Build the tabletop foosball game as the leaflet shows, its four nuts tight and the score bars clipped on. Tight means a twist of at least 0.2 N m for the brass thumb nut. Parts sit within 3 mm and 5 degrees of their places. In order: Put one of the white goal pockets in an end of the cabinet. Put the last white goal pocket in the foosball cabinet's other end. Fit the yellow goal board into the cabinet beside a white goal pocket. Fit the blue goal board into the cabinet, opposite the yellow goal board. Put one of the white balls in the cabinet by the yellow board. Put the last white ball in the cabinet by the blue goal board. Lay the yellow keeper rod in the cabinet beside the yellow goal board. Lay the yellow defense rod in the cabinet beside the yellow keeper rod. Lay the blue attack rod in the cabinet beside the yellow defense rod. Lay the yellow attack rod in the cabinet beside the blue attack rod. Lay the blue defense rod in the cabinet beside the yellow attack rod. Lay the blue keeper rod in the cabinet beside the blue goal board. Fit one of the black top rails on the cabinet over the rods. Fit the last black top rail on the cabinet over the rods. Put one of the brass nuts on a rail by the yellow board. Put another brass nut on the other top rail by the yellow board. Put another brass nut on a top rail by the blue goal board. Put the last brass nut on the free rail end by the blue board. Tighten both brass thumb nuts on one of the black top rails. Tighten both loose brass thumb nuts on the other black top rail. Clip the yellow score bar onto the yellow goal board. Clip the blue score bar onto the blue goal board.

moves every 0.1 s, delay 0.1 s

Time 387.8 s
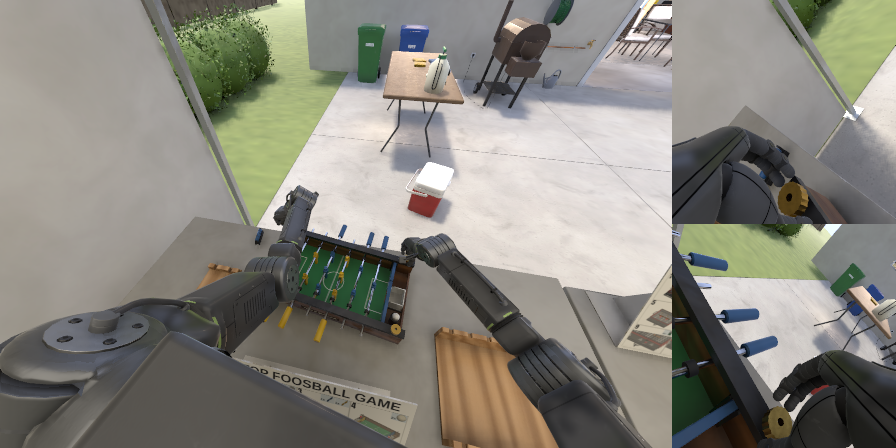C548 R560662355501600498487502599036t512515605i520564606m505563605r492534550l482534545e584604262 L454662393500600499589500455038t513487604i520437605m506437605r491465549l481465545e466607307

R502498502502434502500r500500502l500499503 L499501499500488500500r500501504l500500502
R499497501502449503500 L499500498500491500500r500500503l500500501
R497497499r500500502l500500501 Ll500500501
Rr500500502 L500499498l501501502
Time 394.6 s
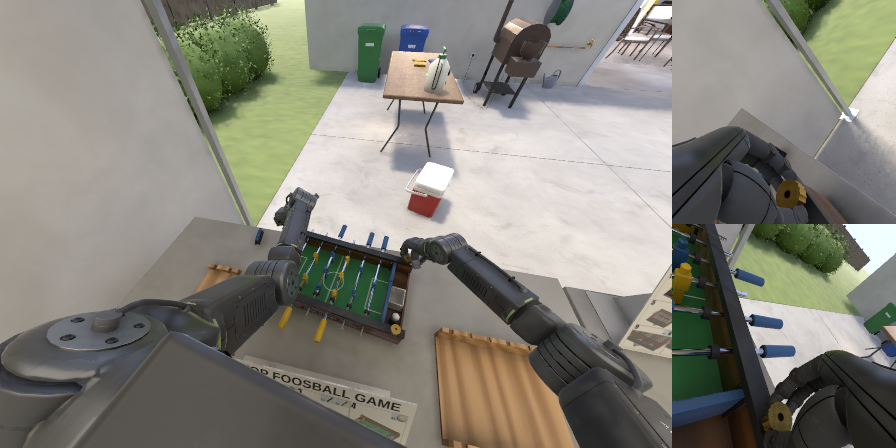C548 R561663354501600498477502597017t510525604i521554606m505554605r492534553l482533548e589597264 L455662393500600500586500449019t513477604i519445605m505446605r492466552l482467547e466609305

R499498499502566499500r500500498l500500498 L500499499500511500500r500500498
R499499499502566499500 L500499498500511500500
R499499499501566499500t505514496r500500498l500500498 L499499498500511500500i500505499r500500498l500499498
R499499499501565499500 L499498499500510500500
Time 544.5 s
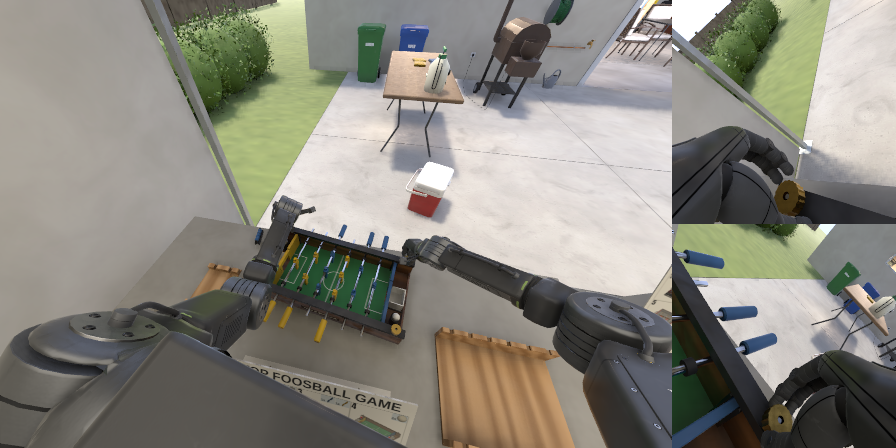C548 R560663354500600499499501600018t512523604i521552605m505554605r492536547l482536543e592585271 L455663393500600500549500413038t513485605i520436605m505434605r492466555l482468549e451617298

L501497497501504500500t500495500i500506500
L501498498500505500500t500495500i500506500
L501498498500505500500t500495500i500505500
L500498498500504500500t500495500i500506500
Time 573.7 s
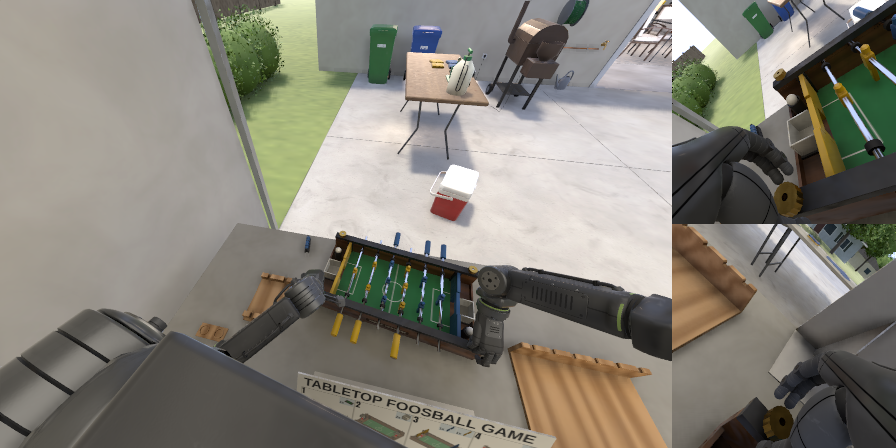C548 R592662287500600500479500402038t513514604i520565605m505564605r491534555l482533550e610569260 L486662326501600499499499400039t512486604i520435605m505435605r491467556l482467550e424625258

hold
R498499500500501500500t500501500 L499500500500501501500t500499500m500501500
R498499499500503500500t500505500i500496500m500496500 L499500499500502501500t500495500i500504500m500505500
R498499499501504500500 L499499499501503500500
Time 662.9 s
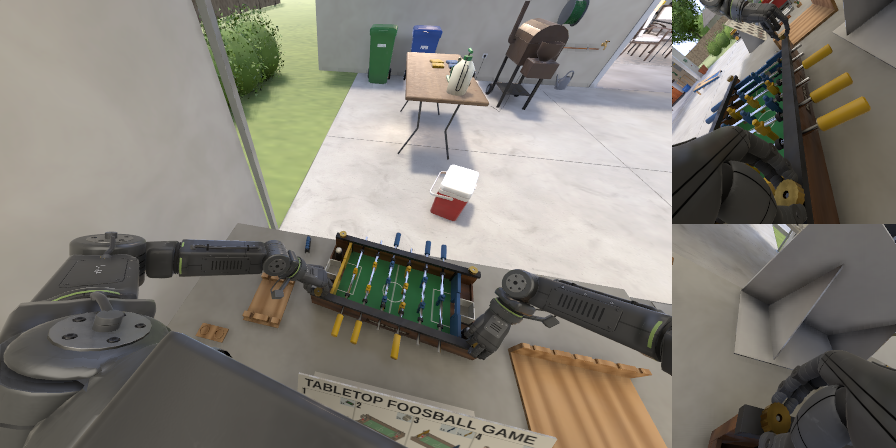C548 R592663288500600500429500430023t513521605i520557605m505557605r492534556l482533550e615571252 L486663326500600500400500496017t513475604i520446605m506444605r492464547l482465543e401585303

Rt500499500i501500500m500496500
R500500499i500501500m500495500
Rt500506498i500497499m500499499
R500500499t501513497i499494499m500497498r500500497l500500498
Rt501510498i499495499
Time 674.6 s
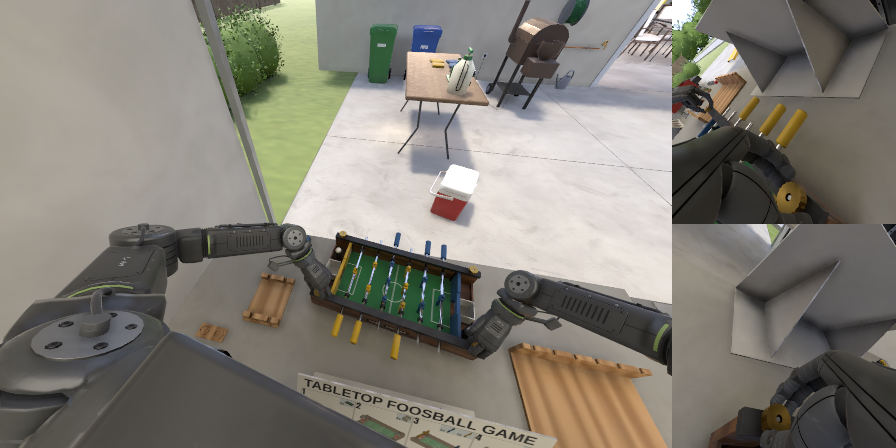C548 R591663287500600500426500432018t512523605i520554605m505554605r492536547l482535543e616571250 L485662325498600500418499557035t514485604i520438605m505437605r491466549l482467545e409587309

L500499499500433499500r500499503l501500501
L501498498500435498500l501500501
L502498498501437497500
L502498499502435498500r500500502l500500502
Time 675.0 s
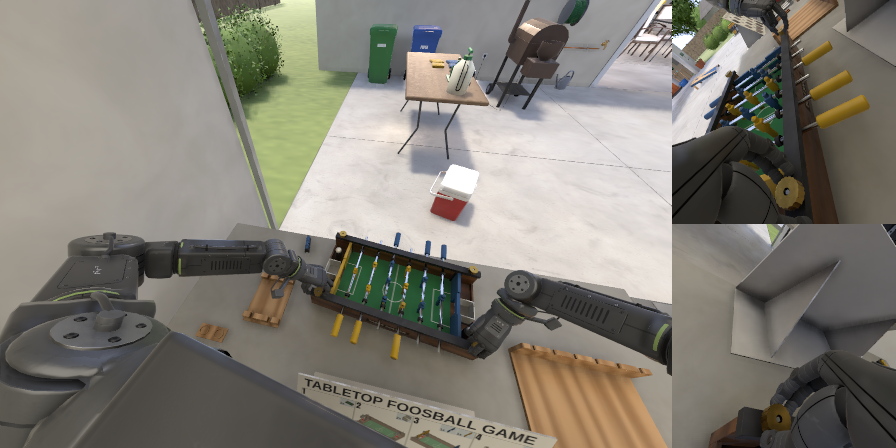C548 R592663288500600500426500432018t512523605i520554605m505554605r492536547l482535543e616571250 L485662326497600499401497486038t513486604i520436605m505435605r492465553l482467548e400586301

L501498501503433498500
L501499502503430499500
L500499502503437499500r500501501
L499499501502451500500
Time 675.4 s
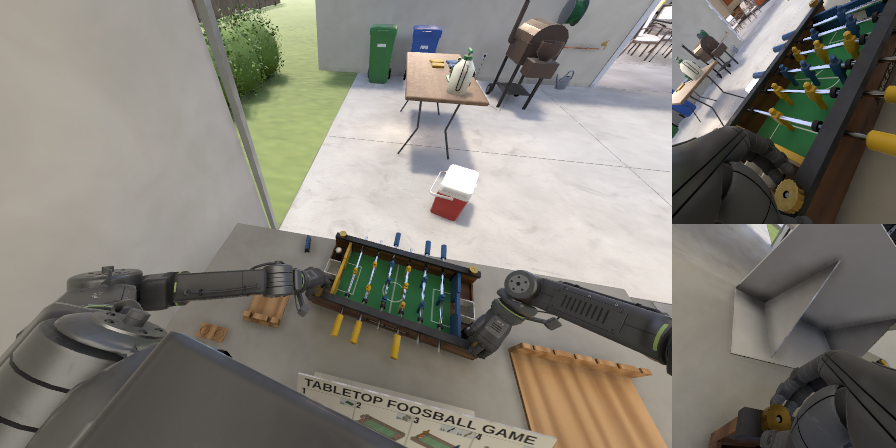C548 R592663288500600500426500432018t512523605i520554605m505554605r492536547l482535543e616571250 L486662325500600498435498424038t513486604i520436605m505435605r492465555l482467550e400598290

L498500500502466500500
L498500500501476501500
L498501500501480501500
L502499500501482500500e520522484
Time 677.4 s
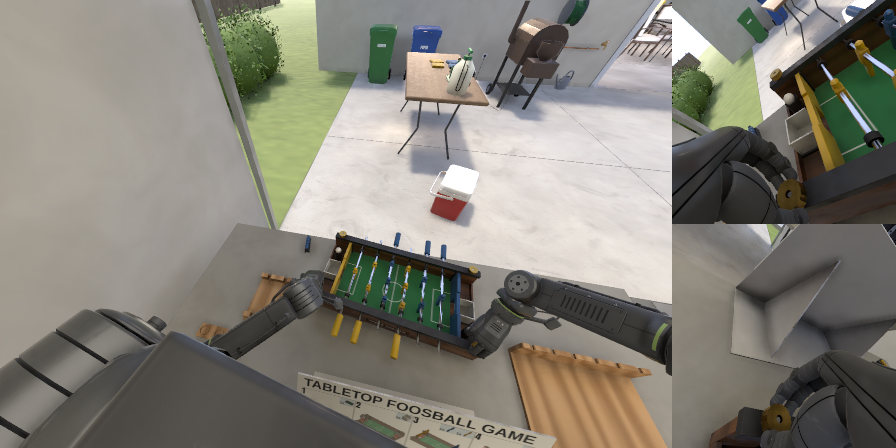C548 R591663288500600500426500432018t512523605i520554605m505554605r492536547l482535543e615571251 L486663326500600500494500400022t513478605i520444605m505444606r492466556l482467550e420624261

L500500498500511499500t500498500
L499500498500529500500t500495499i499504499m500505498r500500499
L499500499500547500500t501490497i499508498m500509498r500500497l500500498
L499499499500561500500t501486496i499511498m500511497l501500498
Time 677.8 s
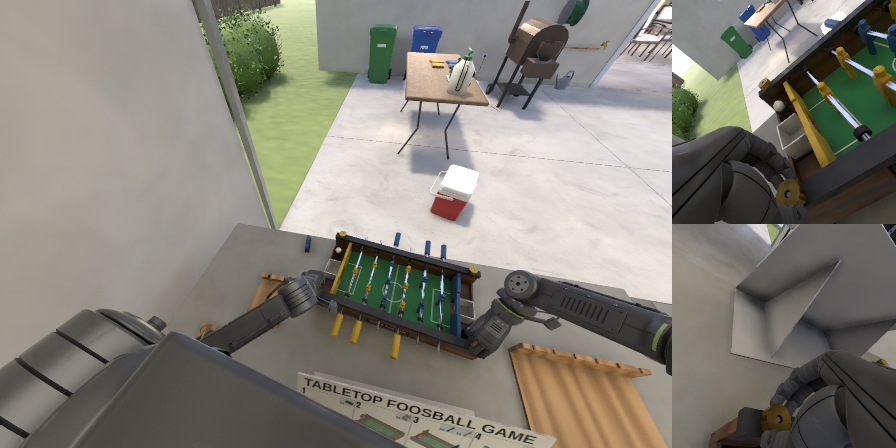C548 R591663288500600500426500432018t512523605i520554605m505554605r492536547l482535543e615571251 L486663326500600500475500403020t512476605i520444606m505444606r492466555l482467550e416621263

L499499498500567499500i499509498
L498499497499568499500t502486496r500500498l501499498
L497499498499568499500i499507498r500500498
L496499498499567499500m500508497r500500498l500500498
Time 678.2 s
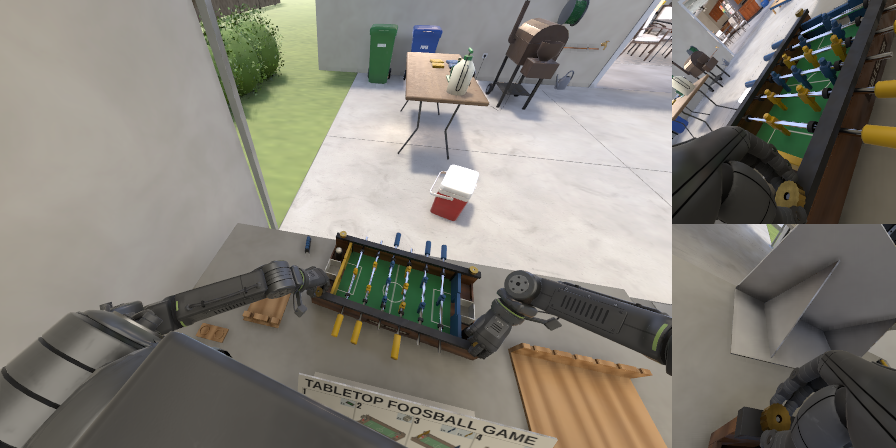C548 R592663287500600500426500432018t513523605i520554605m505554605r492536547l482535543e616571250 L487663325499600500416499446018t512477605i520447605m505445606r492466552l483467547e402606280

L495498500499567499500i500504499m500510496r500500498l500500498
L496498501499567499500
L497498500499569498500t496489496i499506498r500500498l500500498
L498498499498570498500
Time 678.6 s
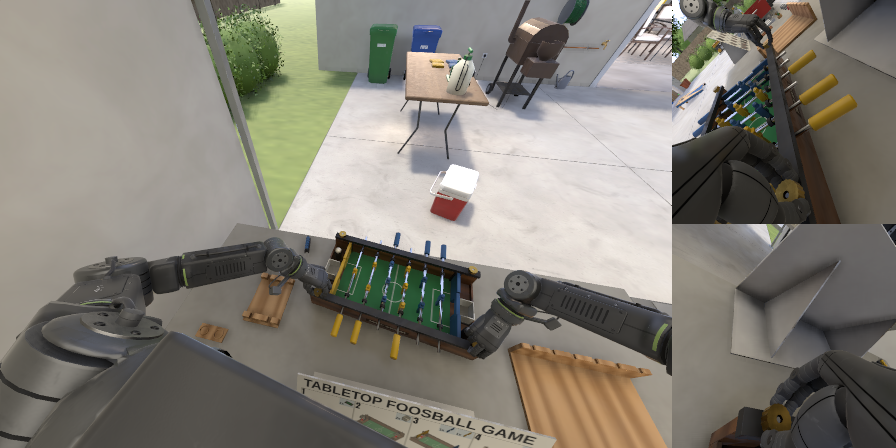C548 R591663287500600500426500432018t512523605i520554605m505554605r492536547l482535543e615571250 L485663326498600501401498517016t518473604i520445606m505445606r492466550l482467545e401594296

L499498498498570499500t492491497i499509497m500509497r500499498l500499499e544506534
L499498499499570499500e548495541
L500498501499565500500t490492497i500503499m500511495l500499499e547484544
L500497503500546500500t496491497i499502499m500508496r500499499l500499499
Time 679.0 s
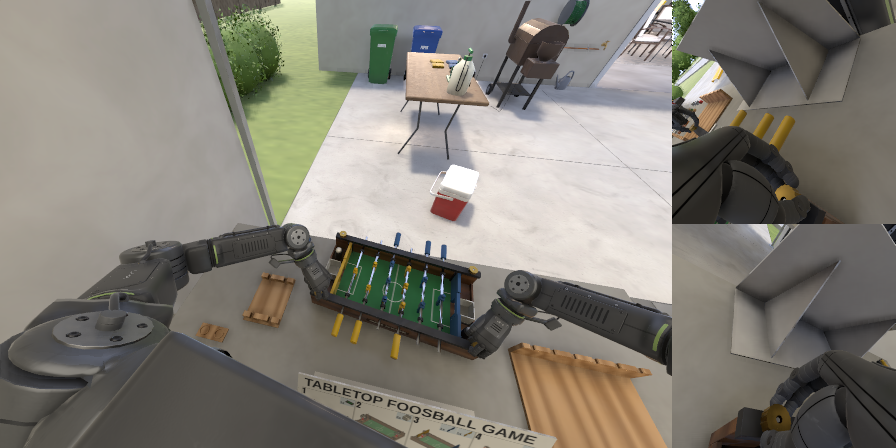C548 R592663288500600500426500432018t512523605i520553605m505554605r492536547l482535543e616571251 L485663325500600500441500581010t519472603i520452604m505446606r492466548l482466544e413596307

L501497503500526501500t495490497i499502500m500509497
hold
hold
Lt493493498i500503499m500510496r499499499
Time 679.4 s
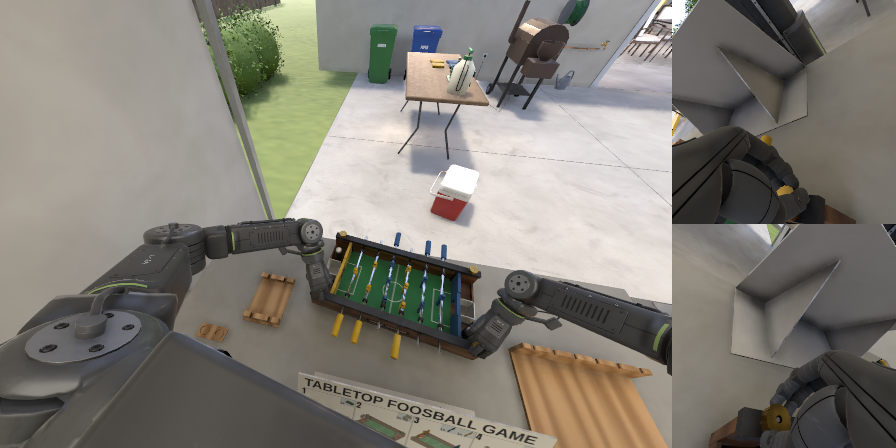C548 R592662288500600500426500432018t512523605i520553605m505554605r492536547l482535543e616571251 L485663325500600499469500595005t522467602i519452604m505446606r492465547l482465543e421592314

hold
L502495501e502495504
L502490501t493493497i499504499m499511496e500492505
L501486502e499489506
L502483502e498487506
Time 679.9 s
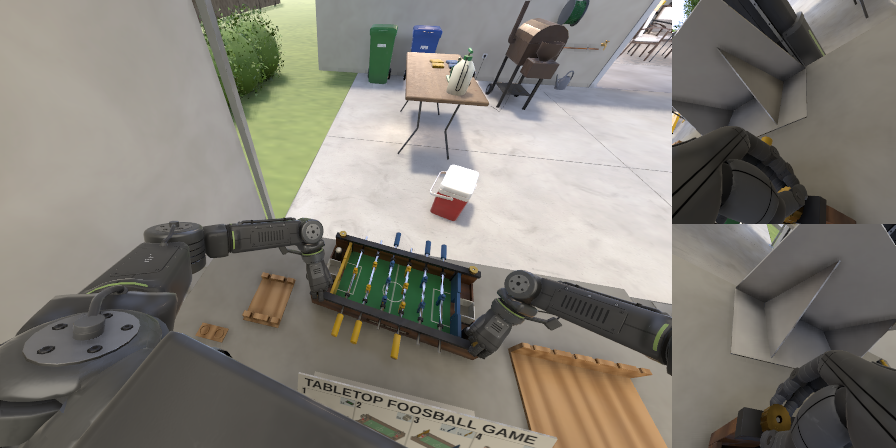C548 R592663288500600500426500432018t512523605i520553605m505554605r492536547l482535543e616571251 L485662325500600499470500595001t522464602i519453604m506447606r491464547l482465543e421591315

L502485501e499489505
Lt496498499i500503499
Lt498496499i500504499m500502500
L499501499
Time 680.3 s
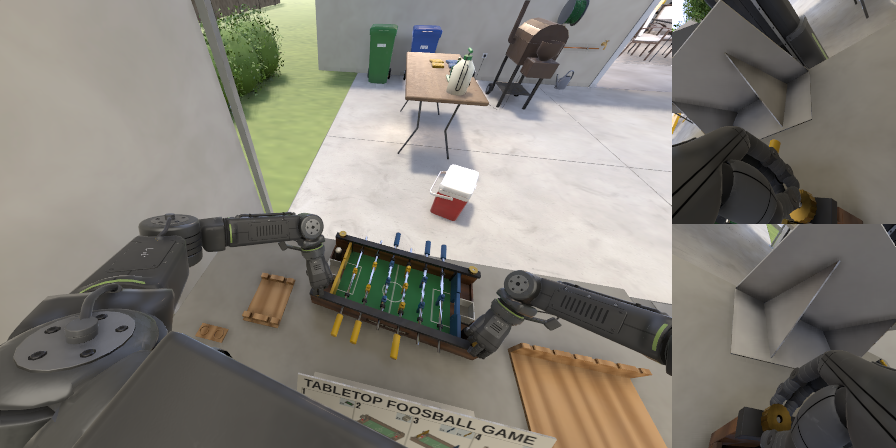C548 R591663287500600500426500432018t512523605i520554605m505554605r492536547l482535543e615571250 L485658326500600500469500595000t516462601i519454604m505457602r491464547l482465543e420587316

Lm500501500
Lt499495499i499505499m500502500
hold
Lm500502499
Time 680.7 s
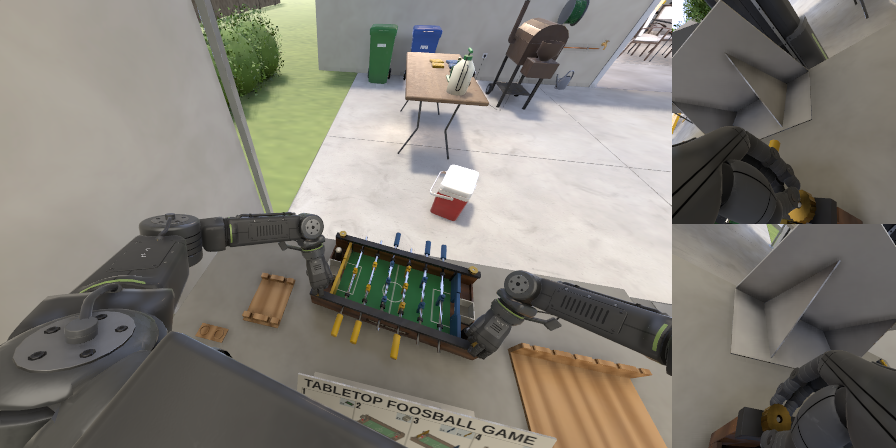C548 R591663287500600500426500432018t512523605i520554605m505554605r492536547l482535543e616571250 L485658326500600500469500595000t515462601i519454604m505458603r491464547l482465543e421587316

L499499499500496500500t498512503i501493500m500489502r501502509l501502508
L500498499500485500500t498518502i501488500m500483502e491493499
L500497499500472500500t498522502i501487500m500479502
L500496500500462499500t499517501i500485501m500485501r500500502l500500502
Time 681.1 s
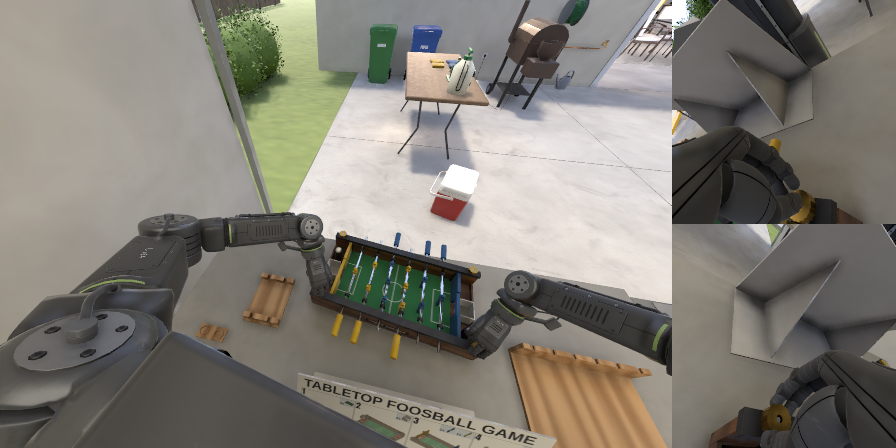C548 R591663287500600500426500432018t512523605i520554605m505554605r492536547l482535543e616571250 L485658325499600500465500594008t514470604i520449605m505450604r492466553l482467548e420587316

L499496499500456499500
L499495499500453499500
L500495499500452499500
L501495499500452499500
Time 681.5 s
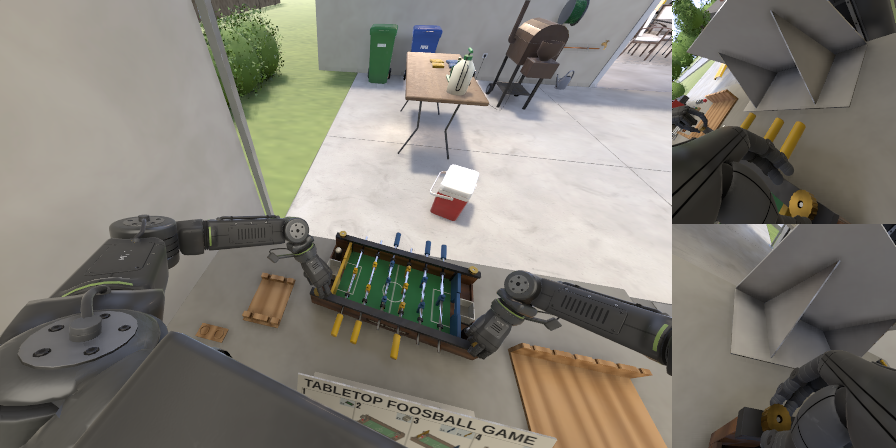C548 R591663287500600500426500432018t512523605i520553605m505554605r492536547l482535543e616571250 L485657325499600500428500569039t513486605i520435606m505435605r492466555l482467550e411584312

L501496499501453499500
L501496499501454499500
L501495500500457499500
L502495499500463499500
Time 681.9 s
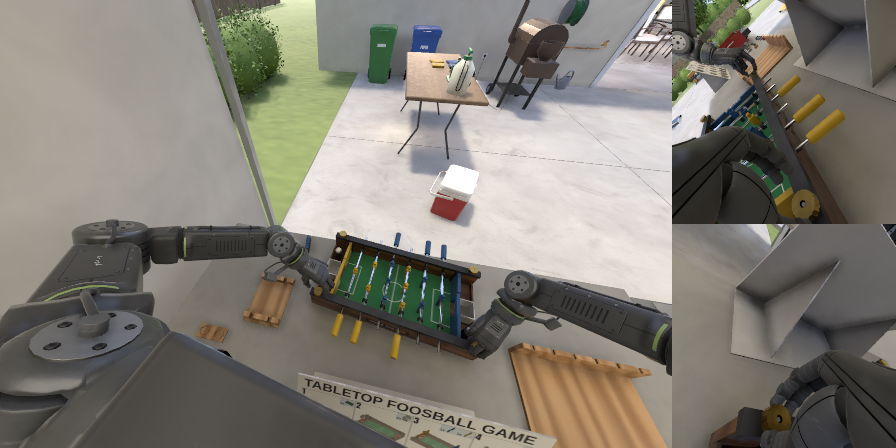C548 R591663287500600500426500432018t512523605i520553605m505554605r492536547l482535543e616571250 L486656326499600500403499523040t512487605i520434606m505435605r492466555l482467550e402581306

L502496499500472498500
L501497499500483499500
L500499499
hold
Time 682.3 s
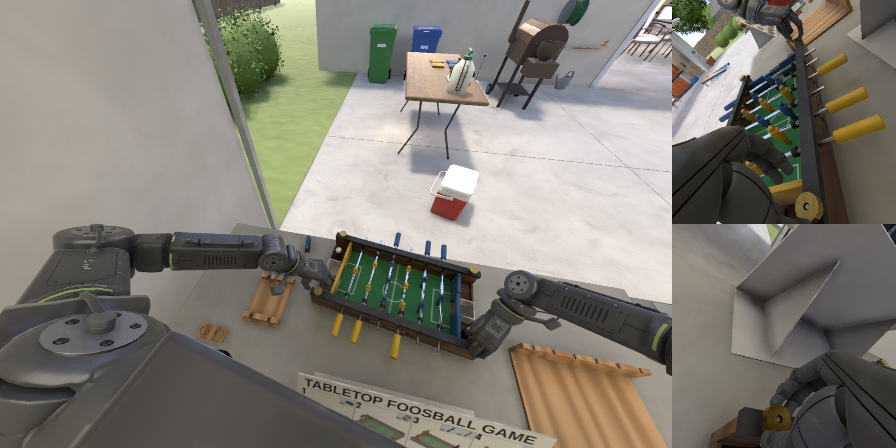C548 R592663288500600500426500432018t512523605i520553605m505554605r492536547l482535543e616571251 L486655326500600500401500488040t512487605i520434606m505435605r492466555l482467550e399581303

hold
hold
L498506500
L497512500
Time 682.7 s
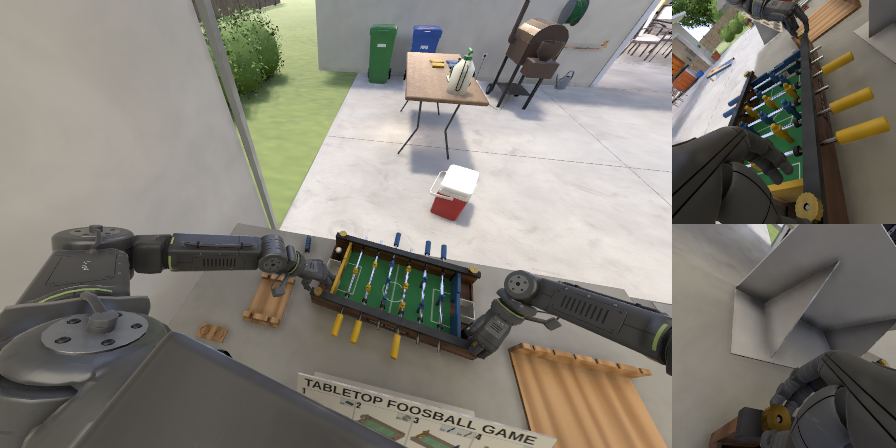C548 R591663288500600500426500432018t512523605i520553605m505554605r492536547l482535543e616571251 L486655326500600500401500485040t512487605i520434606m505435605r492466555l482467550e398581303

L497517500
L498517500
L499515500
L499513500
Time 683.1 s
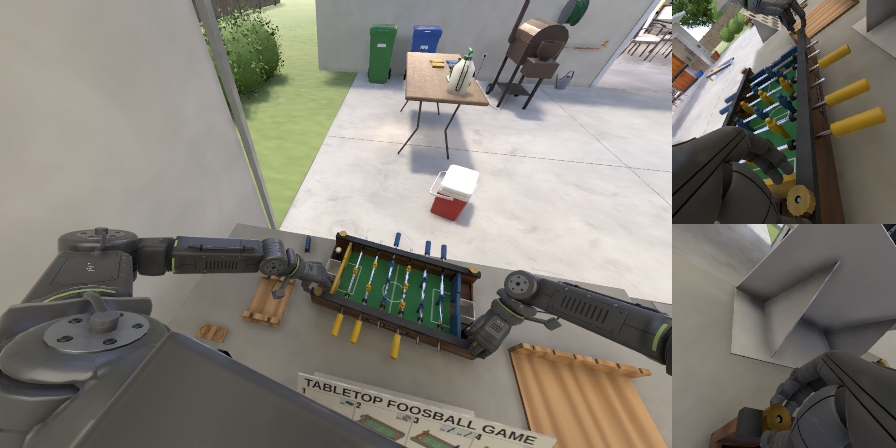C548 R591663288500600500426500432018t512523605i520553605m505554605r492536547l482535543e616571251 L486659326500600500401500485040t512487605i520434606m505435605r492466555l482467550e399583303

L499509499
L499505499
hold
hold
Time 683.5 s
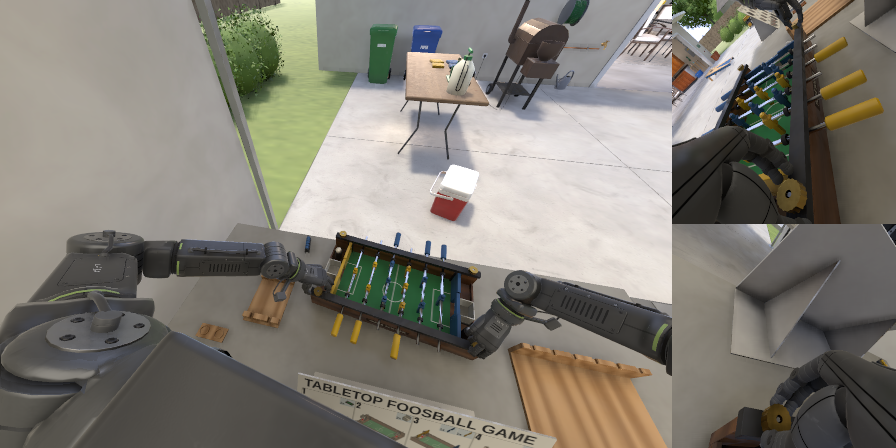C548 R591663288500600500426500432018t512523605i520553605m505554605r492536547l482535543e616571250 L486663326500600500401500485040t512487605i520434606m505435605r492466555l482467550e400584303

hold
L500499499501501500500t500495500i500504500m500503500
L500498498501503500500t500493500i500506500m500505500
L500498498500504500500m500505500
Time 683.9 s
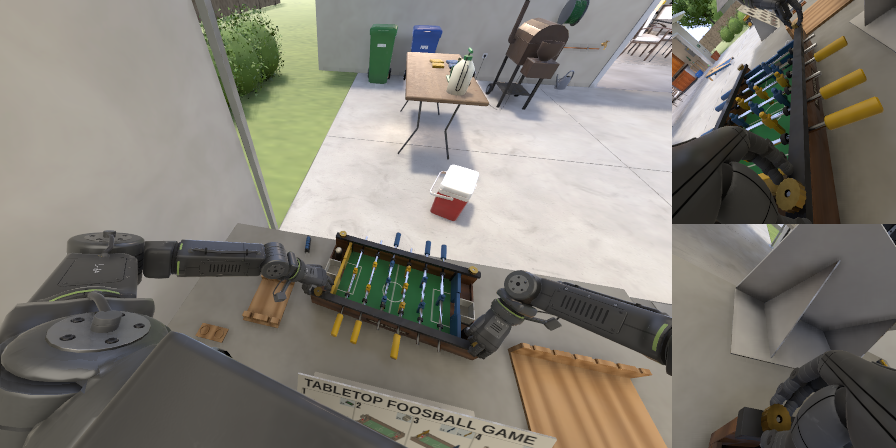C548 R591663288500600500426500432018t512523605i520553605m505554605r492536547l482535543e616571251 L486663326500600500401500486039t513486605i520435606m505435605r492466555l482467550e400584303

L500499499500504500500t500495500i500506500m500505500
L500499499500504500500t500496500i500506500m500505500
L500499499500504500500t500496500i500506500m500505500
L500499499500505500500t500495500i500506500m500505500
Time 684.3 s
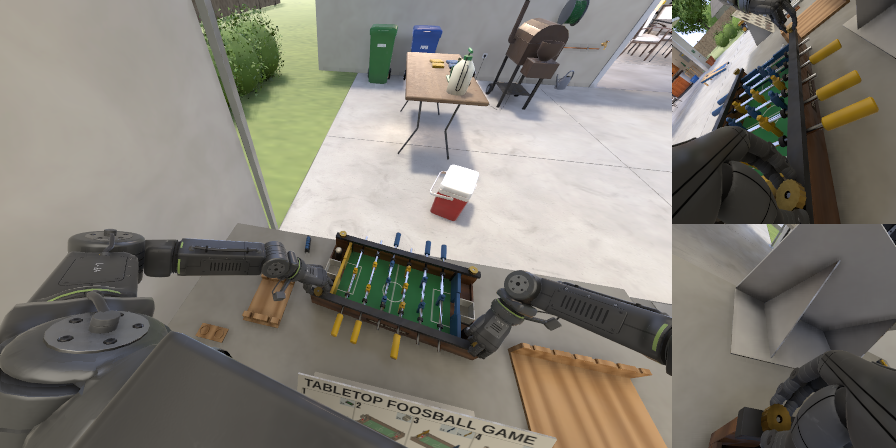C548 R591663288500600500426500432018t512523605i520553605m505554605r492536547l482535543e616571251 L486663326500600500401500490024t513479605i520443606m505442605r492466555l482467550e401584303

L500499498500504500500t500495500i500507500m500503500
L499499498500503500500t500497499i500503499m500502499
Lt501491497i499505498m500504498r500500498l500500498
L499500499t501485495i499506497m500507497
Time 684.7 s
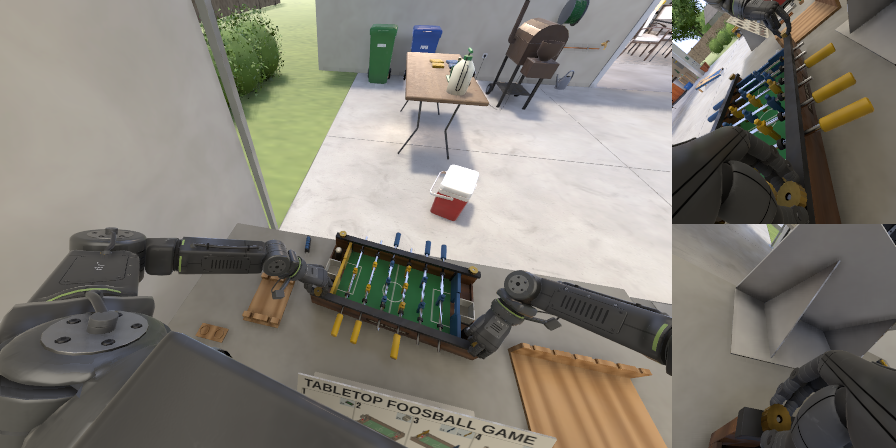C548 R591663288500600500426500432018t512523605i520553605m505554605r492536547l482535543e616571250 L486662326500600500400500494019t513478605i520447606m505444606r492466555l482467550e401584304

Li499507497r500500497
Lt501485496i499508498m500508497l501500498
Lr500500498
Lr500500498l501500498
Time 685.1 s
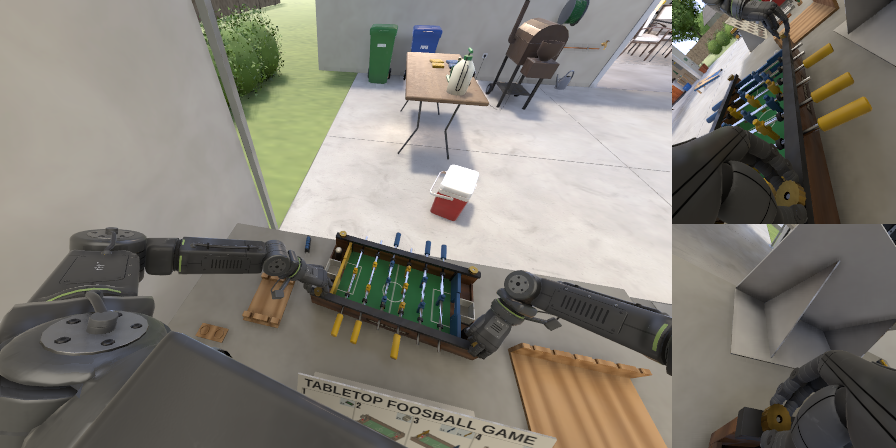C548 R591663287500600500426500432018t512523605i520553605m505554605r492536547l482535543e616571250 L486663326500600500400500495017t513476604i520447605m505445605r492466552l482467548e401584304

Lm500508497r500500498l500500498
hold
Lt501487496m500507497r500500498
L499499499500499499500t500494499i499503499m500503499r500500499
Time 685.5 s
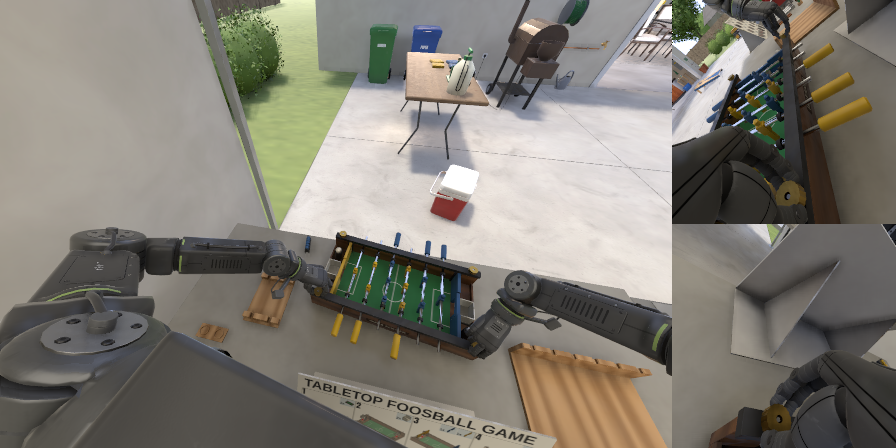C548 R591663288500600500426500432018t512523605i520553605m505554605r492536547l482535543e616571250 L486663326500600500400500495017t513476604i520447606m505445605r492466550l483467546e401584304

L500498499500496499500t500501500i500499500m499500500r500500501l500500501
L499498499500490500500m500499500
L500498499500483500500t500501500i500498500m500498500
L499499499500477500500t500502500i500498500m500498500
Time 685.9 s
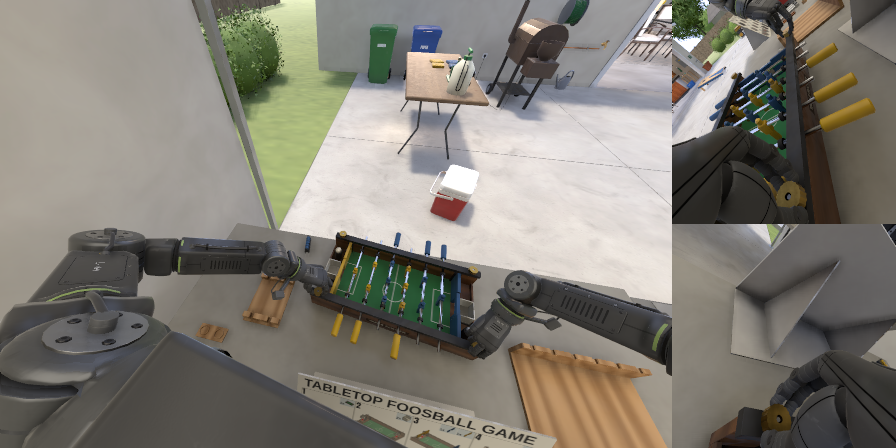C548 R591663287500600500426500432018t512523605i520553605m505554605r492536547l482535543e616571250 L486662326500600500400500491020t513478605i520446606m505444606r492466550l482467546e401584304

L500500500500474500500t500504500i500496500m500496500
L499500500501478500500t500509500i500490500m500492500r500500502l500500501
L500500500t500507500
Lm500496500l500500501
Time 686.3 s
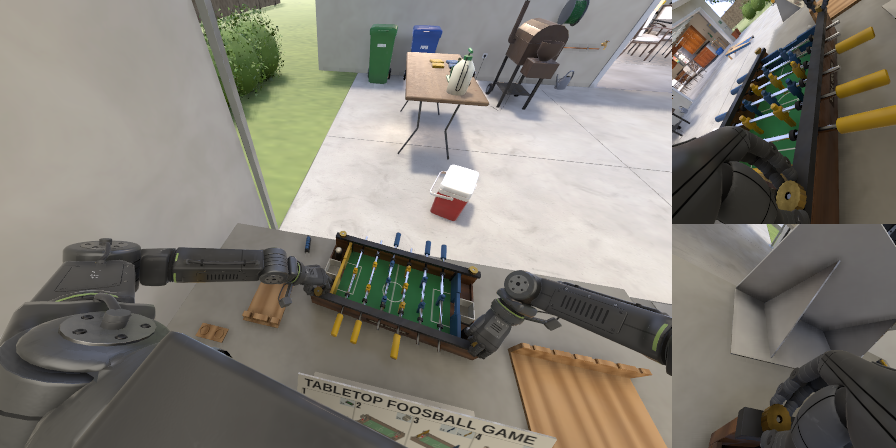C548 R592663288500600500426500432018t512523605i520553605m505554605r492536547l482535543e616571251 L486662326500600500406500466029t512482605i521441606m505439606r492466551l482467547e399587300

Lt500501500r500500502l500500501
Ll500500501
Ri499492497 Ll500500501
L499500499t500494500i499506500m500504500r499500502l500500502
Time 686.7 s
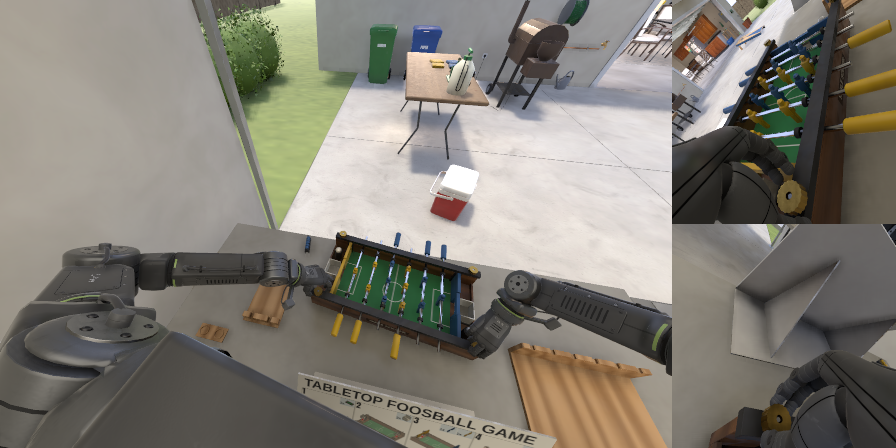C548 R591663288500600500426500432018t512523605i520553605m505554605r492536547l482535543e616571251 L486662326500600500408500461039t512486605i520435606m505435606r492466554l482467548e399588299

L498500499500502500500i499507500m500506500
L498500499500503500500t500494500i500507500
L498500499500504500500t500495500i500507500m500506500
L499500499500504500500t500495500i500507500m500506500
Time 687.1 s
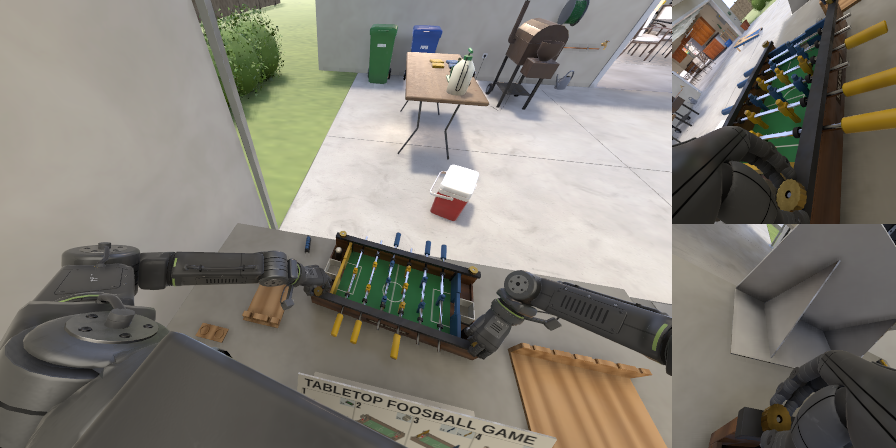C548 R591663288500600500426500432018t512523605i520553605m505554605r492536547l482535543e616571251 L486663326500600500407500463026t512480605i520442606m505440606r491466556l482467550e399588299

L499500499500504500500t500495500m500506500
L498500499500504500500t500495500i500502499m500501500
L498500498500505500500t500496498i499506498m500503498
Lt501490497i499509497m500505497r500500498l501500498
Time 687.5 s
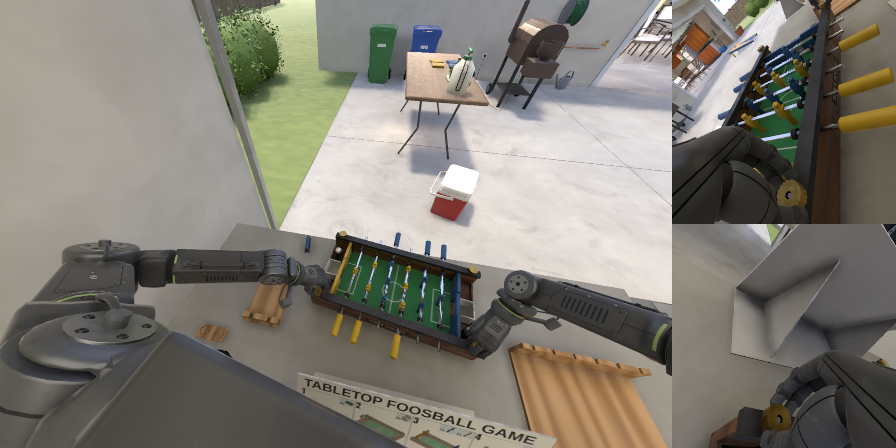C548 R591663288500600500426500432018t512523605i520553605m505554605r492536547l482535543e616571250 L486663326500600500405500467021t513477605i520444606m505443606r491466556l482467550e399587300

L499500499500503500500t501486495i498512496m500509496
Lr500500497
Li498511497l501500498
Lr500500498
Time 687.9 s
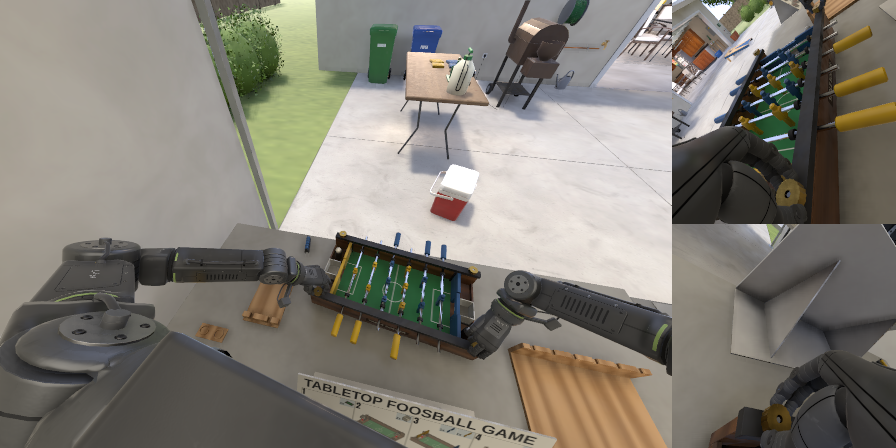C548 R591663287500600500426500432018t512523605i520553605m505554605r492536547l482535543e616571250 L485663326500600500404500470018t513475604i520445606m505444605r491466553l482467548e399586300

Lr500500498l500500498
Lt501486496i498512497r500500498l500500498
L499499499500501500500t502478492i497516495m500512496r500500498
L499499499500502500500t503473489i497518493m500515494r500500498l500500498
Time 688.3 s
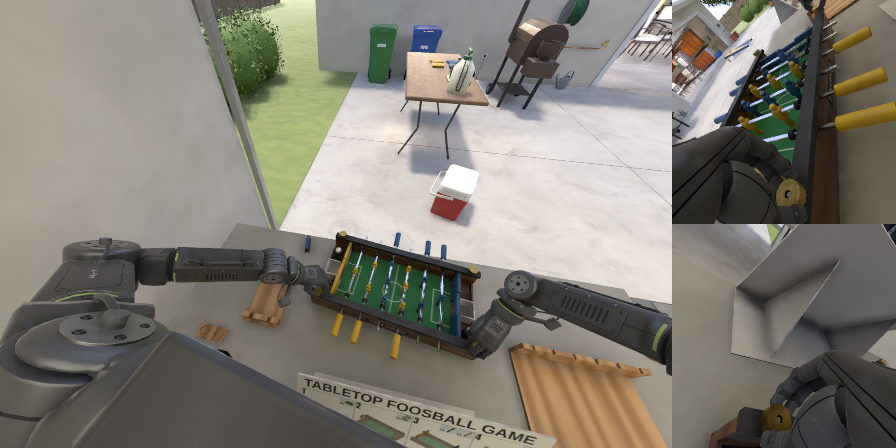C548 R591663287500600500426500432018t512523605i520553605m505554605r492536547l482535543e616571250 L486663326500600500404500471018t513475604i520446606m505444605r492467551l482467546e399586300

L499499499500503500500r500499498
L499499499500503500500r500499498l500499499
L499499498500506500500t503473488m499514494l500499499
L499499498500509500500r500499499
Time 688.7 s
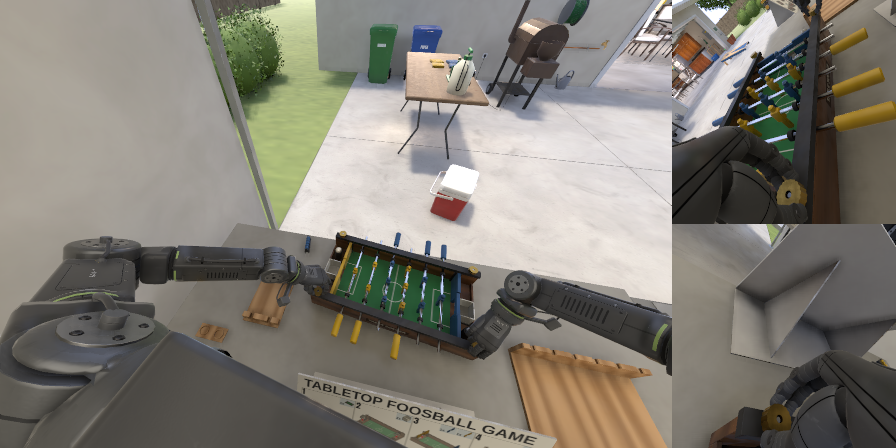C548 R591663287500600500426500432018t512523605i520553605m505554605r492536547l482535543e616571250 L486663326500600500404500473017t513475604i521447606m506445605r492466549l482466544e399586301

L499499498500513500500
L500499498500516500500e506490513
L500499498500519500500
L500499498500520500500t500474489r500499499l500499499
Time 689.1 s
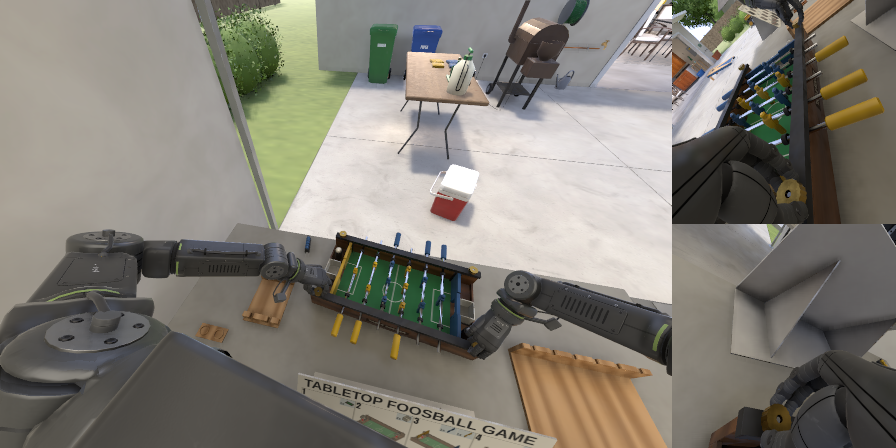C548 R591663287500600500426500432018t512523605i520553605m505554605r492536547l482535543e616571250 L486663326500600500401500487016t515475604i521446606m504445605r492465548l482466543e400584303

L500499498500520500500
L500499498500520500500
L500499498500520500500
L500499499500520500500t497474488i497516494
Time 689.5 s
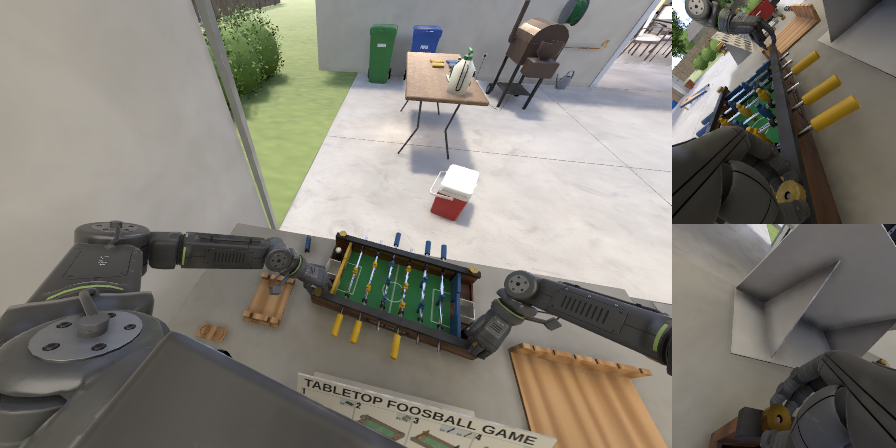C548 R591663287500600500426500432018t512523605i520553605m505554605r492536547l482535543e616571250 L486663326500600500400500509015t517475604i520447605m504446605r492464547l481465542e402582306

L499499499500520500500
L499499499500520500500
L499499499500520500500t494474489
L499499499500520500500
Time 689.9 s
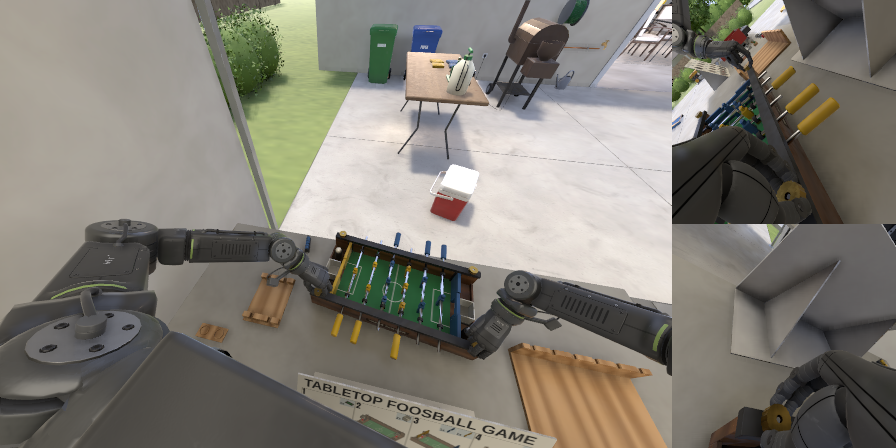C548 R591663287500600500426500432018t512523605i520553605m505554605r492536547l482535543e616571250 L486663326500600500405500531014t519474604i518447605m504447605r492464547l481465542e405583308

L499499499500517500500t491475489m501511495
L499499499500513500500
L499499499500509500500t489475488
L499499499500508500500
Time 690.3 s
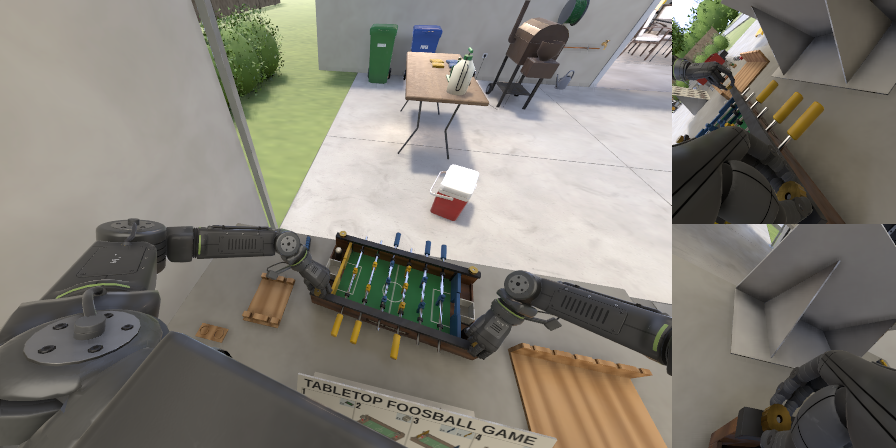C548 R591663287500600500426500432018t512523605i520553605m505554605r492536547l482535543e616571250 L486663326500600500412500547014t519474604i518447605m505447605r492464547l481465542e408584310

L499499499500507500500t488475488
L499499500500507500500
L499499500500507500500t487474488
L499499499500499500500
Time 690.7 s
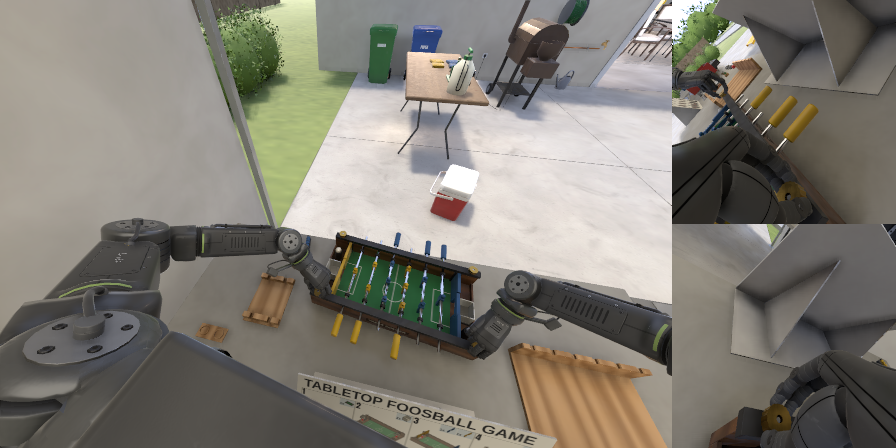C548 R591663287500600500426500432018t512523605i520553605m505554605r492536547l482535543e616571250 L486663326500600500415500553015t519474604i518447605m505447605r492464547l481465542e409585310

hold
hold
hold
hold
